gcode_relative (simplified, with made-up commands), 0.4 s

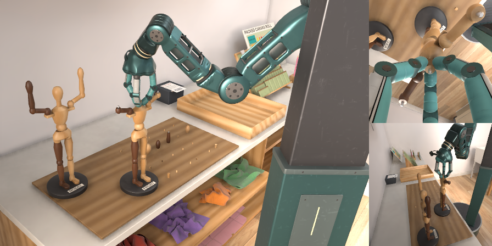R 107 494 325, 0 0 -100, -63 -78 0, 8, tips 0 -13 152, 10 6 152, -10 6 152. Base. Camera -921 451 785, 88 -9 -46, -7 -100 6

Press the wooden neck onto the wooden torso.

G91 G1 X-0.2 Y-0.3 Z5.6 A0.0 B0.0 C0.0 S11.8
M100 (thumb) 0.0 -15.2 6.3
M100 (index) 17.0 11.6 10.4
M100 (middle) -17.1 11.6 9.5
